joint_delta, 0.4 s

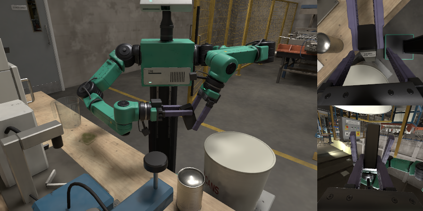R joints 40 43 -58 94 -34 52 86, 422 51 244, -8 100 -3, -100 -8 0, 28. L joints 107 58 -99 126 108 -65 160, 419 72 198, 4 -42 -91, -100 -9 0, 80. Torso joints 854. Camera 1076 -86 564, -91 4 -42, 5 100 0

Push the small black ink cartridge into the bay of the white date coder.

R388641589606548394494473 L551540565478591404468500
